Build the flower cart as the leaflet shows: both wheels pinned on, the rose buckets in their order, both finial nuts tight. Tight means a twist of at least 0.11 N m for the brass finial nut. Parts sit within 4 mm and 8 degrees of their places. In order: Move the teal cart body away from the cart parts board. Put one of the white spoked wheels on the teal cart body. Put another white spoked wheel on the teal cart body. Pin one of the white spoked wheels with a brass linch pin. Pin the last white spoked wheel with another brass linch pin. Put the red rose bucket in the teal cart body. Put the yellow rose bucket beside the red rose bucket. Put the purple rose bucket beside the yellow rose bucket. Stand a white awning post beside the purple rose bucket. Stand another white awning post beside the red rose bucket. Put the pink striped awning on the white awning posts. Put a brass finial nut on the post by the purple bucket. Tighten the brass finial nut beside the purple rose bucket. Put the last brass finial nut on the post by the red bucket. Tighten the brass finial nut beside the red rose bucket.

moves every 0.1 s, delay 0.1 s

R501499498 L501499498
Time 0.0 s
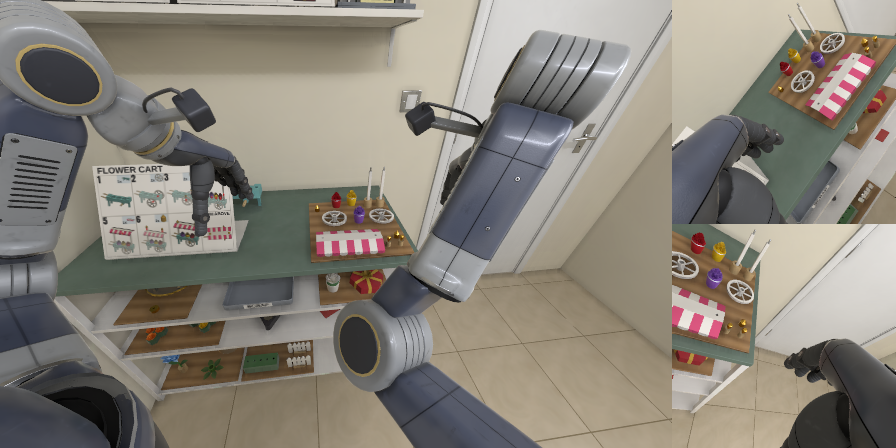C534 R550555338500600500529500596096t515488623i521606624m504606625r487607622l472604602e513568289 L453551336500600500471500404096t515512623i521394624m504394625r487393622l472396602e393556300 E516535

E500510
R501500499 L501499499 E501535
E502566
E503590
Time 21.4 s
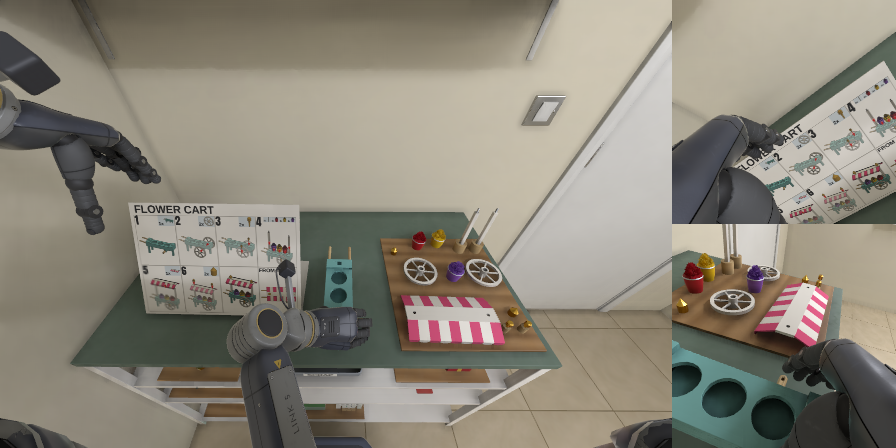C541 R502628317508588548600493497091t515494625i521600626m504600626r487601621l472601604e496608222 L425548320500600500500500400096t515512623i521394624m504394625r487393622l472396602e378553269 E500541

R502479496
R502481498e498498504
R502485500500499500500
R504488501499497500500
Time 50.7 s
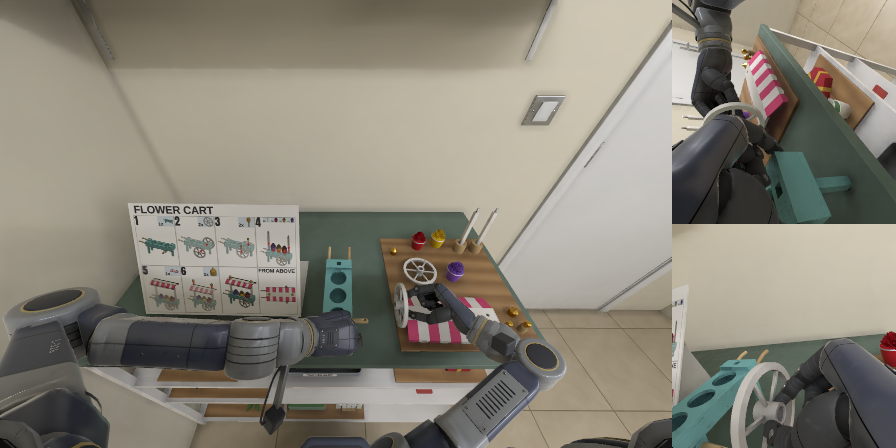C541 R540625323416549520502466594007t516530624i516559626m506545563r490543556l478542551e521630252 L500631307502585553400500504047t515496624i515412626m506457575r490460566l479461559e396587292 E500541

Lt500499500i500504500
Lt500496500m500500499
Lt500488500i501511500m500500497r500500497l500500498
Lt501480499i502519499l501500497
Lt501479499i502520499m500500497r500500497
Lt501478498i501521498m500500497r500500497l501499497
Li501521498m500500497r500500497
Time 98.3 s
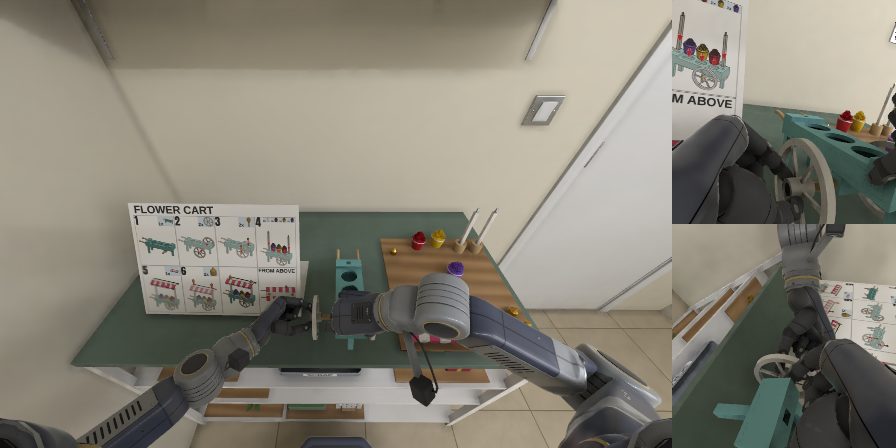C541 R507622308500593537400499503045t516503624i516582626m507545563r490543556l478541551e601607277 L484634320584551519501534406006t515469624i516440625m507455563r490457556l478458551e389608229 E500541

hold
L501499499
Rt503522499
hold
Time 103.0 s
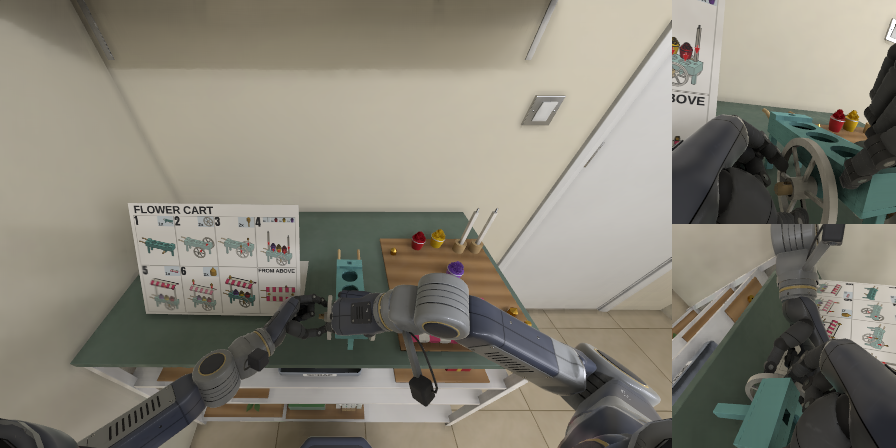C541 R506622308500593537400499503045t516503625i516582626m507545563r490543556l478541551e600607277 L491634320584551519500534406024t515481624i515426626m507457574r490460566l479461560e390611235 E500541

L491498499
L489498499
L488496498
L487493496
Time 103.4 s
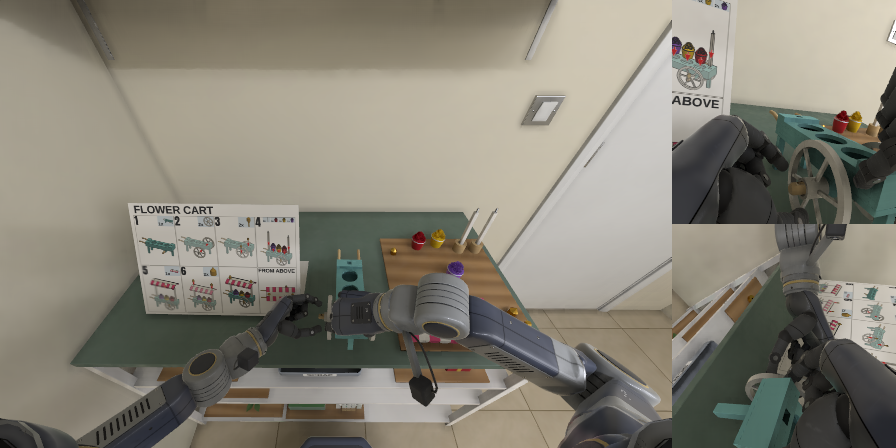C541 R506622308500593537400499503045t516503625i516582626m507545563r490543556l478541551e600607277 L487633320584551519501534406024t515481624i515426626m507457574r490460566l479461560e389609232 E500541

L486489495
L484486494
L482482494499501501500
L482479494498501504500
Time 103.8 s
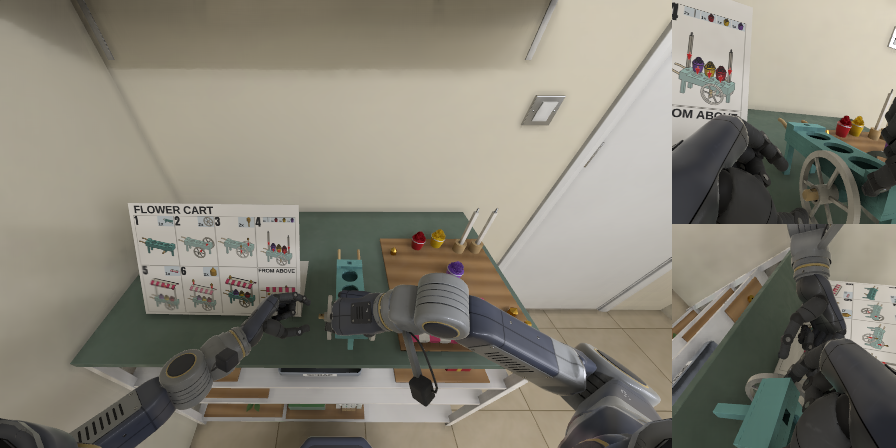C541 R506622308500593537400499503045t516503625i516582626m507545563r490543556l478541551e600607277 L480628318584551519500534406024t515481624i515426626m507457574r490460566l479461560e385603228 E500541

Rt499522499 L485477495497502506500
L487478496496503507500
L490480496496503507500
L492483496497502505500
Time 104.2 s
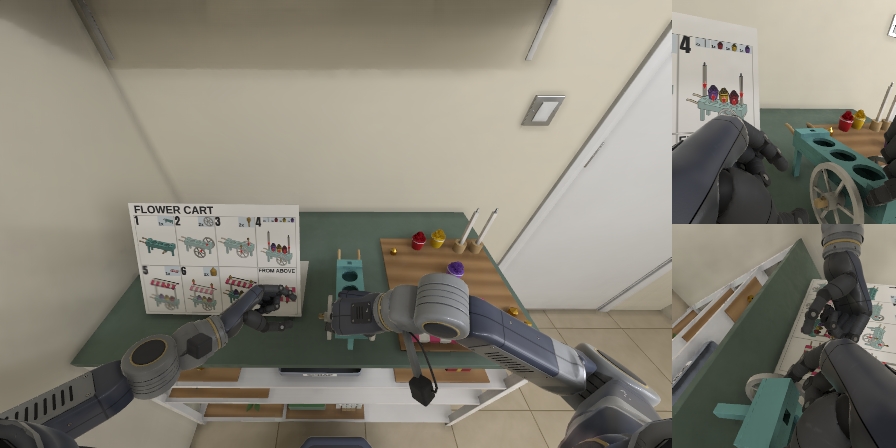C541 R507622308500593537400499503045t516503624i516582626m507545563r490543556l478541551e601607277 L474620316580559514495529405024t515481624i515426626m507457574r490460566l479461560e375582234 E500541

L495488497498501503500
hold
hold
L500500499
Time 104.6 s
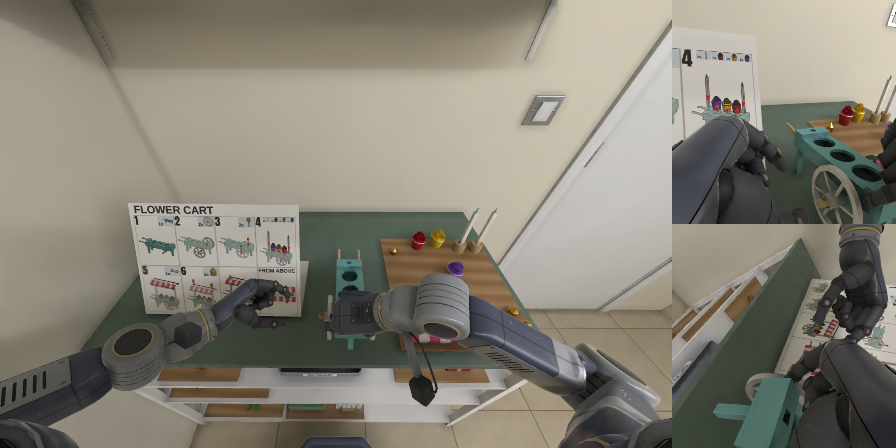C541 R506622308500593537400499503045t515503624i515582625m507545563r490543556l478541551e600607277 L471615315577563510491525404024t515481624i515426626m507457574r490460566l479461560e372567238 E500541

hold
R500500499
R500502498502500501500
R501503498503500501500
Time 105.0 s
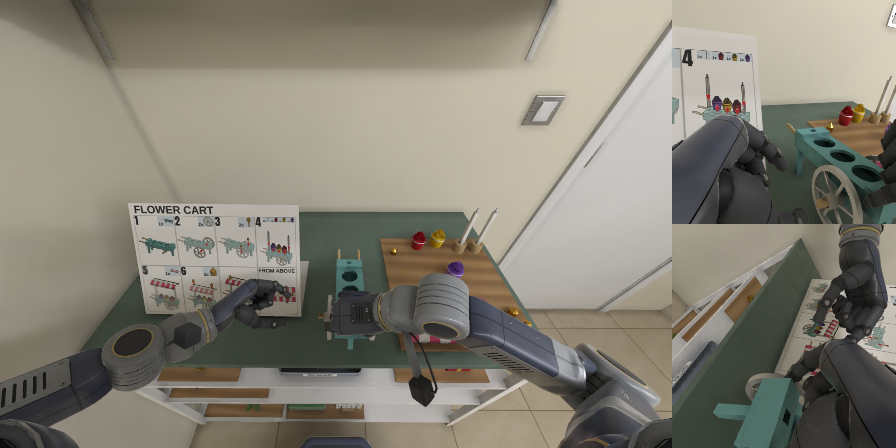C541 R506622308500593537400499503045t515503624i515582626m507545563r490543556l478541551e601607277 L471615315577563510491526404024t515481624i515426626m507457574r490460566l479461560e372568237 E500541

R501504498503500500500
R500506498504499500500
R501506498505500501500
R501506497505500501500
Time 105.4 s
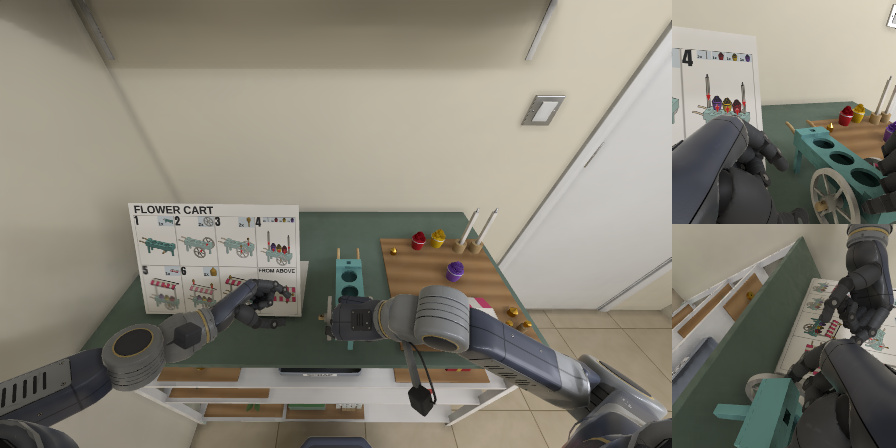C541 R507625308500591542400498503045t515503624i516582626m507545563r490543556l478541551e601609273 L471615315577563510491526404024t515481624i515426626m507457574r490460566l479461560e372568237 E500541

R501506496504500500500
R500505497504500500500t501522499
R500505497504500500500
R500504498503500500500
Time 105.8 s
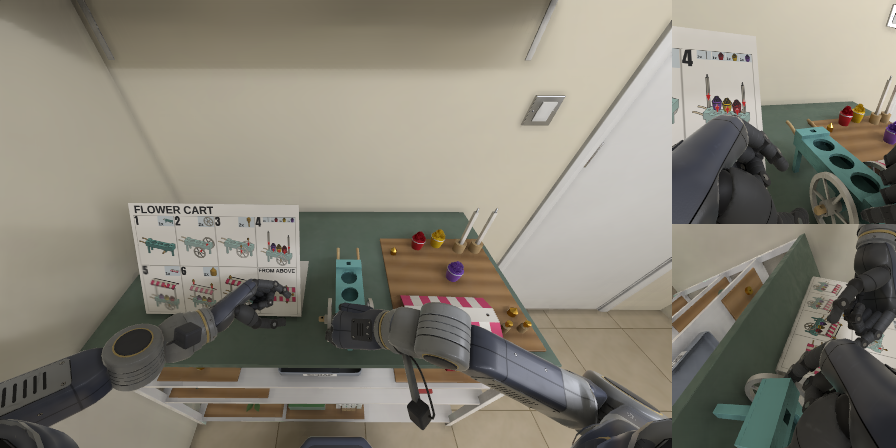C541 R507627307499588548400498503045t515503624i516582626m507545563r490543556l478541551e602611268 L471615315577563510491526404024t515481624i515426626m507457574r490460566l479461560e372568238 E500541

R500503498502500500500
hold
hold
hold
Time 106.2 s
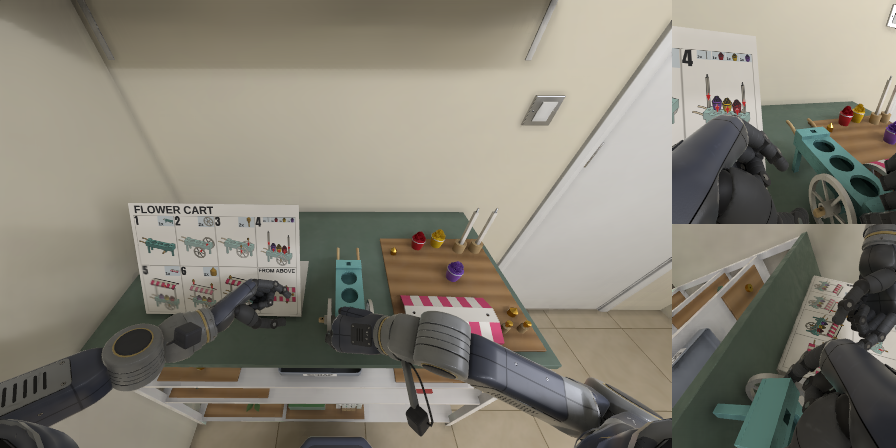C541 R506629307500587550400498503045t515503624i516582626m507545563r490543556l478541551e602612266 L471615315577563510491526404024t515481624i515426626m507457574r490460566l479461560e372568238 E500541

Rt501511500i500489499
Rt499500500i500499500
Rt500499500i500502500
Rt500498500i500503500
Rt500497500i500503500
Rt500492500i500512500m500499503r500499502l500499501
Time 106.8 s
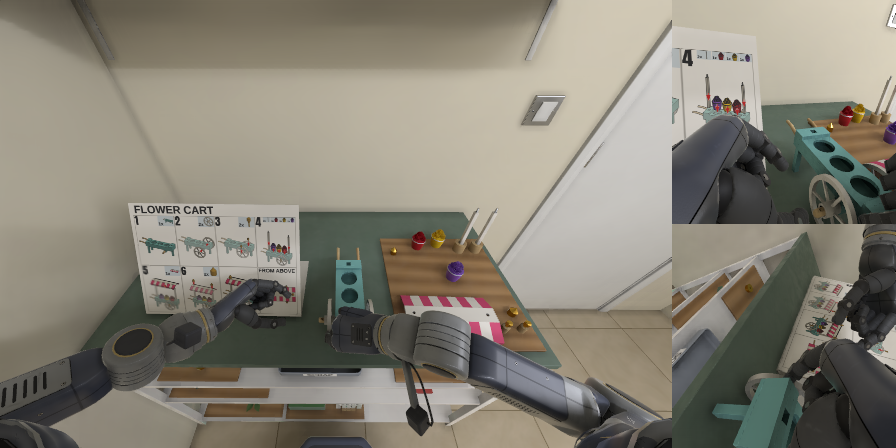C541 R506629307500587550400498503049t515501624i516585626m507545563r490543556l478541551e602612266 L471615315577563510491526404024t515481624i515426626m507457574r490460566l479461560e372568238 E500541

Rt500490499i500515500m500499506r500496503l500498505
Rt500494500m500500507r500499505l500499504
Rt500500501m500500506r500499503l500499503
Rm500500505r500501505l501499504
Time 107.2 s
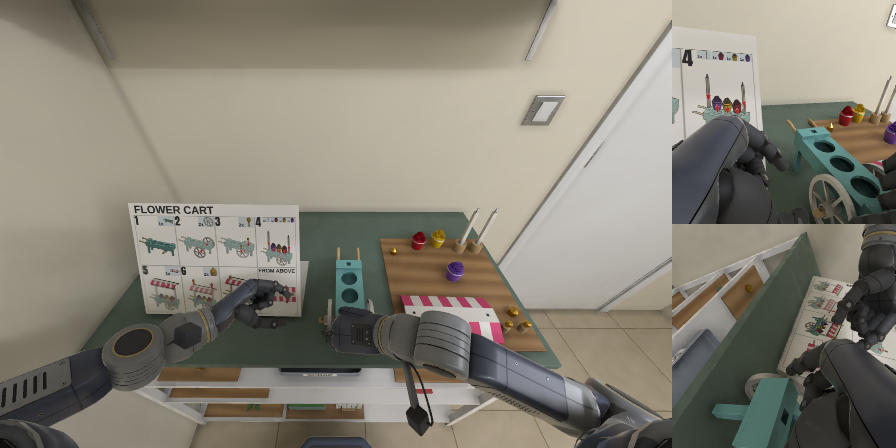C541 R506629307500587550400498503066t515491624i515600625m507544569r490541560l478540555e602612266 L471615315577563510491526404024t515481624i515426626m507457574r490460566l479461560e372568238 E500541

Rm500500504l501499504
Rl501500504
Rr500500502
Rl500500501
hold
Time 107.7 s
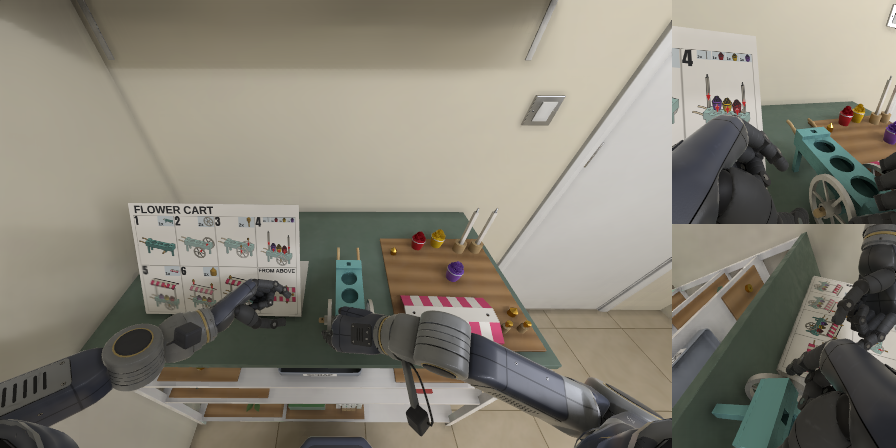C541 R506629307500587550400498503064t515493625i515600625m507544574r490541565l479539560e602612266 L471615315577563510491526404024t515481624i515426626m507457574r490460566l479461560e372568238 E500541

R501497499r500499501
R501492498501500500500
R500486497
R500481497
R500479496
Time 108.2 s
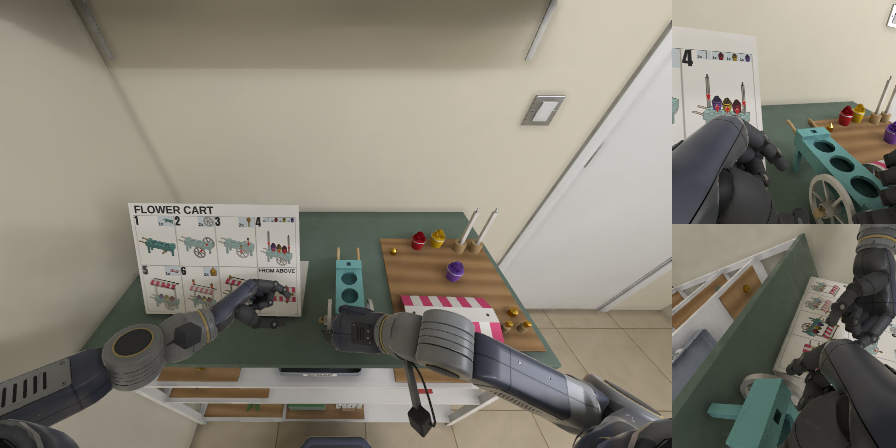C541 R507625307500586551400498503064t515493625i515600625m507544574r490540566l479539560e602611268 L471615315577563510491526404024t515481624i515426626m507457574r490460566l479461560e372568238 E500541

R501480497
R503483497
R506486498499501500500
R513488499498503500500
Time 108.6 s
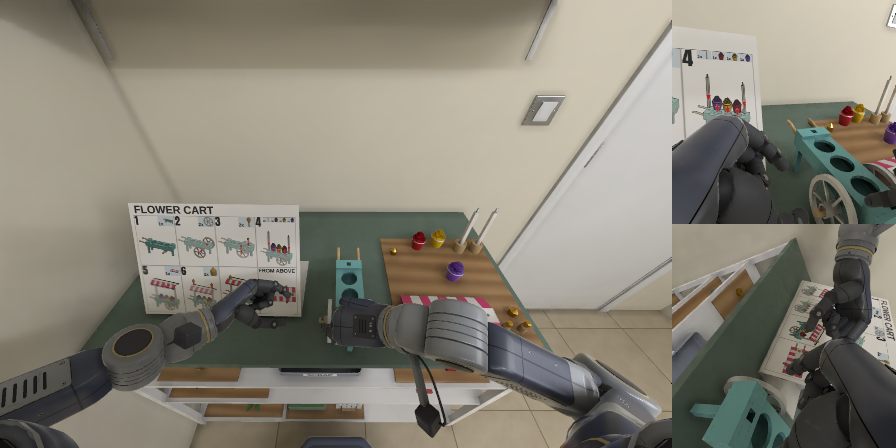C541 R507617305500586551400498503064t515493625i515600625m507544574r490540566l479539560e600609274 L471615315577563510491526404024t515481624i515426626m507457574r490460566l479461560e372568237 E500541

R521489500497504500500
R531490500496505500500
R538491500495507500500
R544492500494508500500
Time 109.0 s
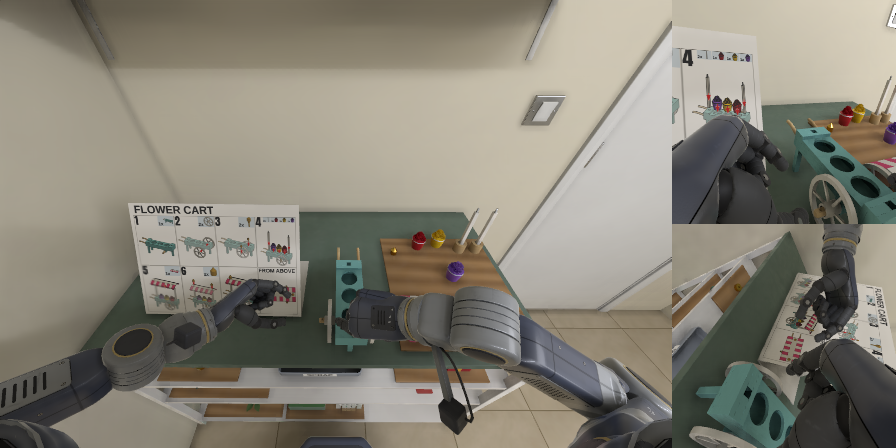C541 R516612305502588547400498508064t515493625i515600625m507544574r490540566l479539560e605606270 L471615315577563510491526404024t515481624i515426626m507457574r490460566l479461560e372568237 E500541

R548492501493509501500
R550493501492509501500
R551495502492509500500
R551497503492510501500
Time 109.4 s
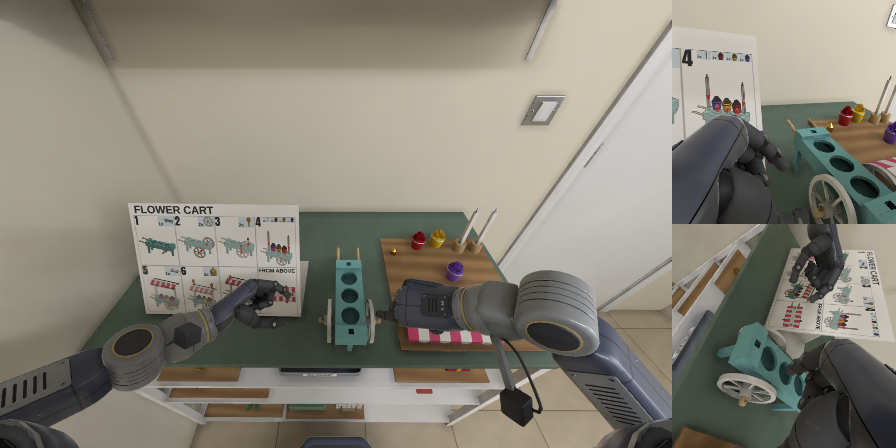C541 R536609306506593537402498522064t515493625i515600625m507544574r490540566l479539560e612605251 L471615315577563510491526404024t515481624i515426626m507457574r490460566l479461560e372568238 E500541

R549498502493510501500e504496469
R546498501493509501500
R543498501493509502500
R540499502493510503500
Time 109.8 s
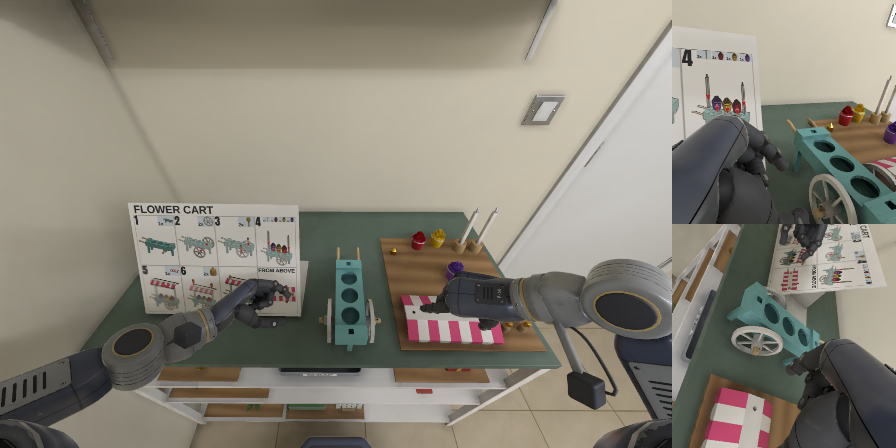C541 R558607306509596525406499535064t515493625i515600625m507544574r490540566l479539560e613604237 L471615315577563510491526404024t515481624i515426626m507457574r490460566l479461560e372568238 E500541

R540501502493510503500e501494486
R540501502493510503500
R541501501493511504500
R541500501493511505500
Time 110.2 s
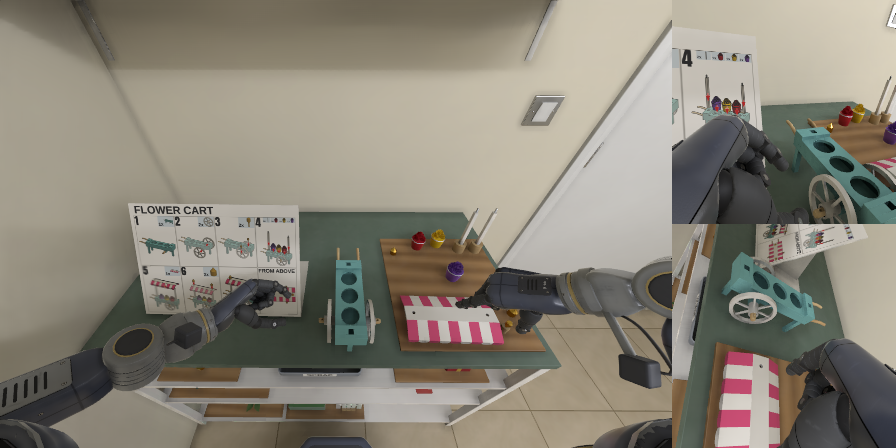C541 R576608307506599514413498549064t515493625i515600625m507544574r490540566l479539560e614603231 L471615315577563510491526404024t515481624i515426626m507457574r490460566l479461560e372568238 E500541

R541499502493512505500e506491495
R541499502493512505500
R542499502493512505500
R542499501494512505500e506488500
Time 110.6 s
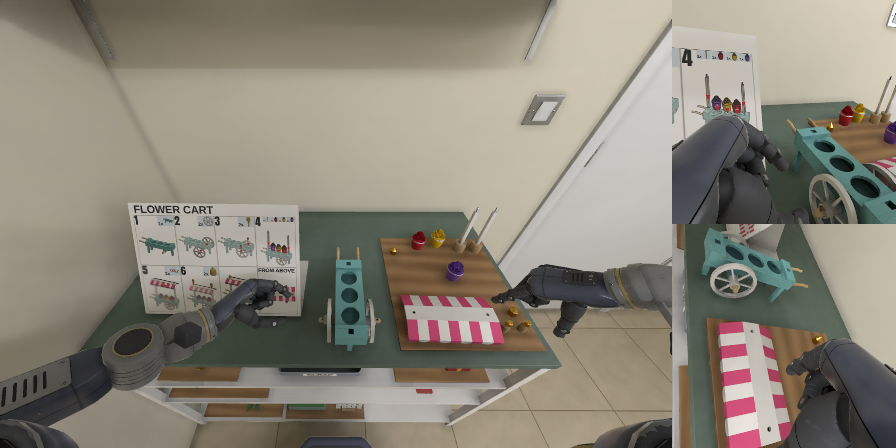C541 R594608307499600502423498564064t515493625i515600625m507544574r490540566l479539560e615599229 L471615315577563510491526404024t515481624i515426626m507457574r490460566l479461560e372568238 E500541

R541499500494512505500
R540499500494512505500
R538499501495512505500
R537500500496512504500e506487503
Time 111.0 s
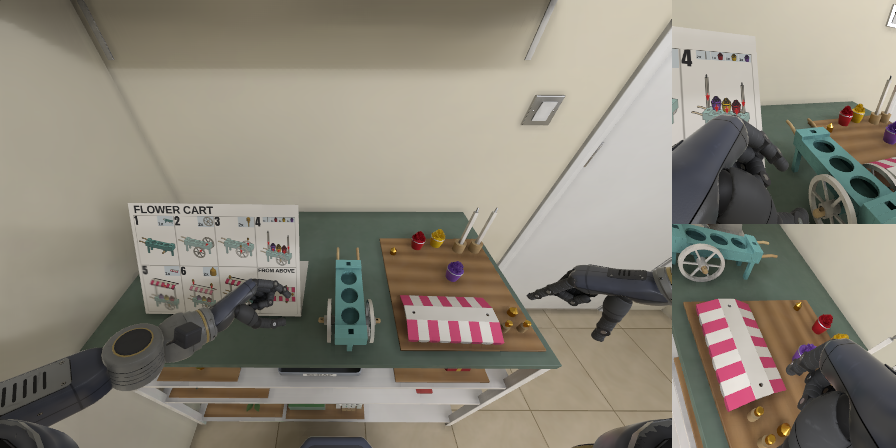C541 R612608308489599493437498577064t515493625i515600625m507544574r490540566l479539560e618595229 L471615315577563510491526404024t515481624i515426626m507457574r490460566l479461560e372568238 E500541

R537501499496511504500
R538502499496512505500
R537504499497512505500
R537506498497512505500
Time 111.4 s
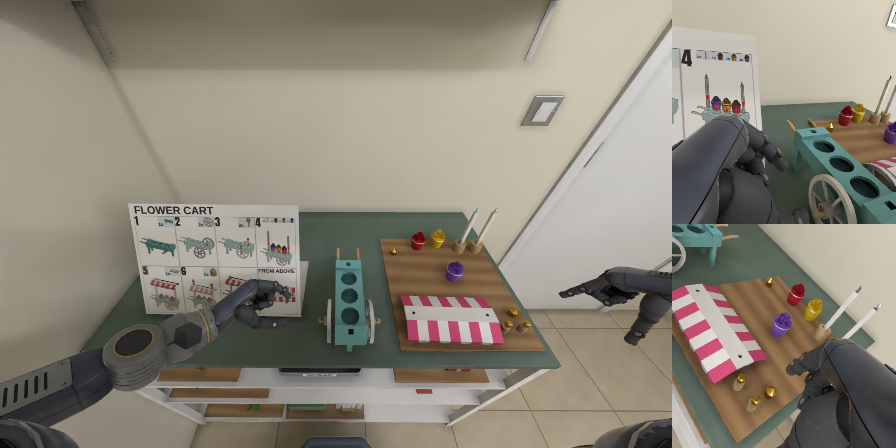C541 R629609308479597490452499588064t515493625i515600625m507544574r490540566l479539560e620590231 L471615315577563510491526404024t515481624i515426626m507457574r490460566l479461560e372568238 E500541

R536508497497513506500e505490506
R534508498498512505500
R530508498499511504500
R524506499499510504500
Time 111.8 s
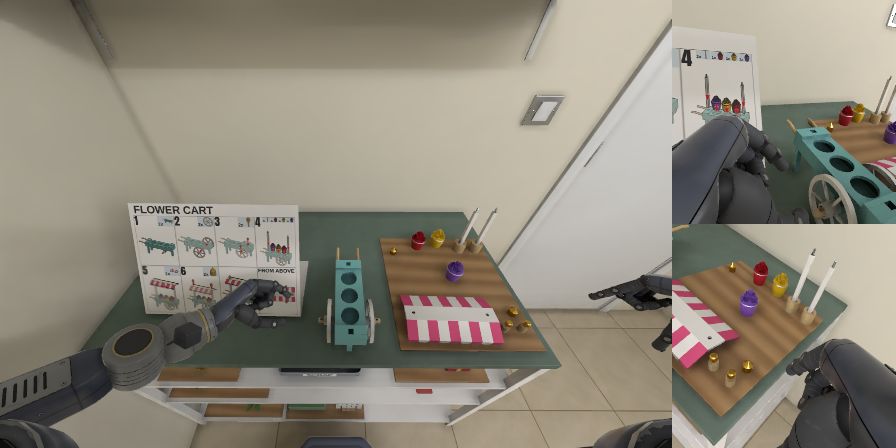C541 R645612307469594490469499595064t515493625i515600625m507544574r490540566l479539560e622586235 L471615315577563510491526404024t515481624i515426626m507457574r490460566l479461560e371568238 E500541

R518505499499507503500
R511503499500504501500
R504500499500502500500
hold
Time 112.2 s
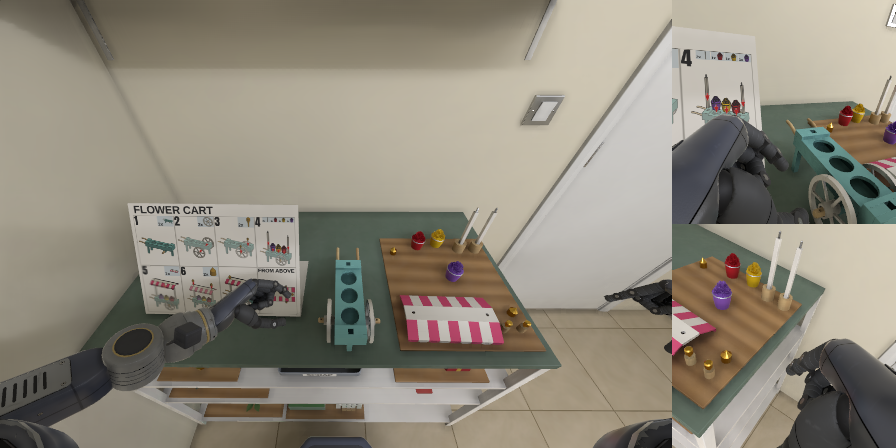C541 R653614307463593493480499598064t515493625i515600625m507544574r490540566l479539560e623584238 L471615315577563510491526404024t515481624i515426626m507457574r490460566l479461560e371568238 E500541

hold
hold
hold
hold
R498499499
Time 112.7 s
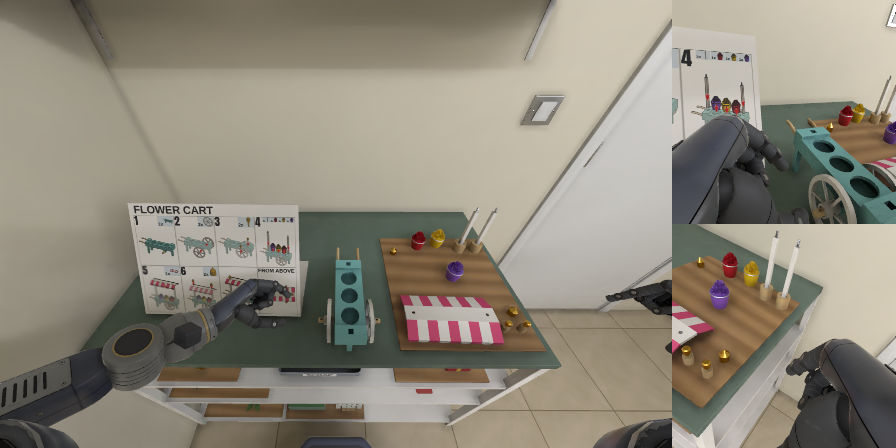C541 R653614307463593493481500598064t515493625i515600625m507544574r490540566l479539560e623584238 L471615315577563510491526404024t515481624i515426626m507457574r490460566l479461560e371568238 E500541

hold
hold
hold
L499495499t500498500i501503500
L499490500t500494499i501507499m500500499l500500499
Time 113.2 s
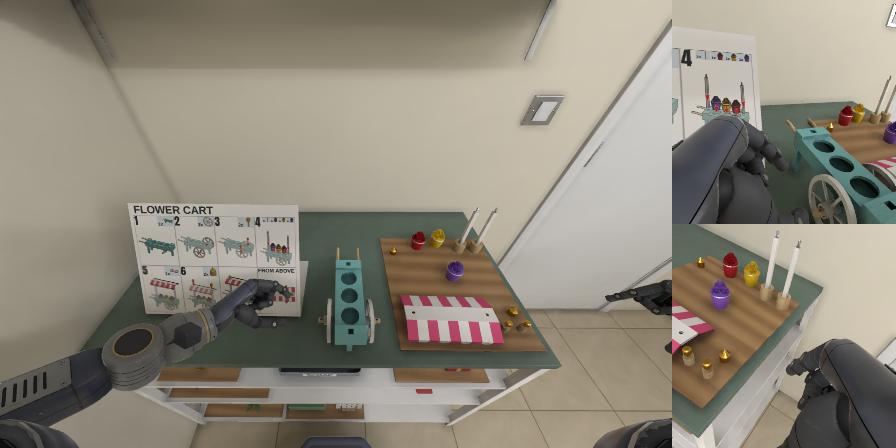C541 R653614307463593493481500598064t515493625i515600625m507544574r490540566l479539560e623584238 L471615315577563510491526404024t515481624i515426626m507457574r490460566l479461560e371568238 E500541

L499485501t500497500i500504500m499500500l500499500
L498482502t500497499i500504499
L497480503t501493499i501508498m500500498r500500498l500500499
L497481503t500499500i500502500m500499500r500500501l500501500
